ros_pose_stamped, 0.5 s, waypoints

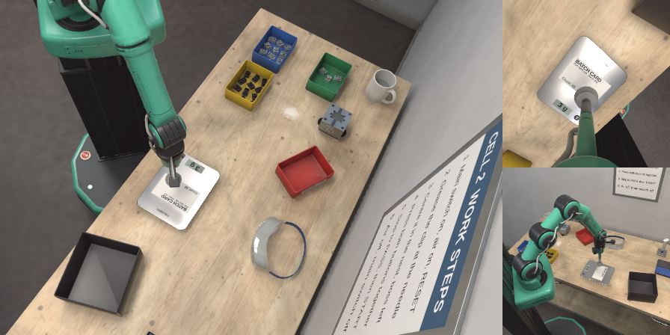R 471 148 117, -1 -1 -100, 0 -100 1, 40. Camera 956 107 1213, -39 22 -90, 27 96 11
pose: {position: {x: 0.4709, y: 0.1476, z: 0.1166}, orientation: {x: 1.000, y: 0.000, z: -0.004, w: 0.003}}
gripper: {position: 0.0400}

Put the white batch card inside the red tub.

pose: {position: {x: 0.4765, y: 0.1522, z: 0.0634}, orientation: {x: 1.000, y: 0.000, z: 0.000, w: 0.000}}
